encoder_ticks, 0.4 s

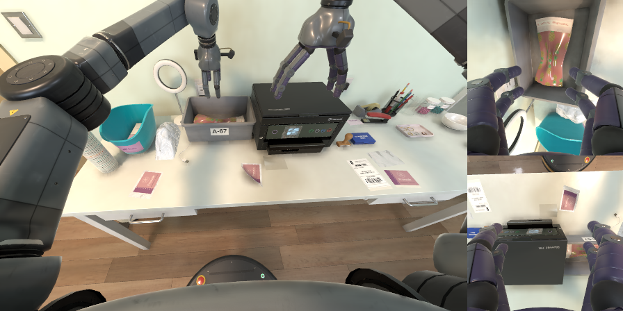R joints 107 55 -78 89 -80 115 127, 566 -244 357, 0 0 -100, 0 100 0, 151, tips 22 -87 176, 22 87 176, -22 87 176, -22 -87 176. L joints 101 14 -87 44 -94 87 -152, 828 43 255, 29 -1 -96, -96 4 -29, 85, tips 22 52 176, 22 -52 175, -22 -52 176, -22 52 176. Torso joints 503. Camera 128 -5 572, 66 -4 -75, -6 -100 0
3264,2673,1156,3060,1140,3361,3497,151,22,-87,176,22,87,176,-22,87,176,-22,-87,176,3197,2207,1058,2546,975,3036,315,85,22,52,176,22,-52,175,-22,-52,176,-22,52,176,503

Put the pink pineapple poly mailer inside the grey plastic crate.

3265,2673,1156,3060,1140,3361,3497,151,22,-87,176,22,87,176,-22,87,176,-22,-87,176,3199,2207,1059,2545,977,3041,313,85,22,52,176,22,-52,175,-22,-52,175,-22,52,176,503
